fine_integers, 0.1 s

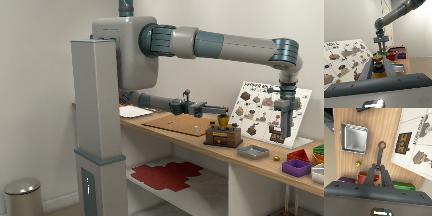R 605 -421 91, -1 0 -100, 100 0 -1, 21. L 516 -129 170, 41 -91 0, -91 -41 0, 35. Base. Camera -842 -1400 607, 59 78 -22, 79 -61 -3
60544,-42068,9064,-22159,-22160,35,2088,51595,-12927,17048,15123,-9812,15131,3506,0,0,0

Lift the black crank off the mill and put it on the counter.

61156,-44070,5455,-22372,-21991,-49,900,51569,-12951,17066,15108,-9804,15142,1994,-10,0,-2
